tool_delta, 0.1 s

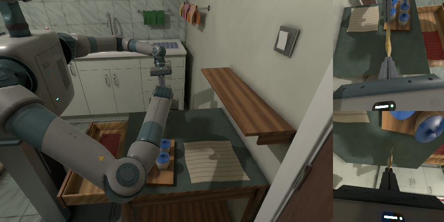R -14 518 797, 2 72 69, -100 0 3, 2. L -28 516 982, 9 85 -52, -99 0 -17, 2. Base. Camera 1437, -1 54 84, 100 2 0

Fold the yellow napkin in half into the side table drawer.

R500500500500500500498 L500501500500500500498 B500500500
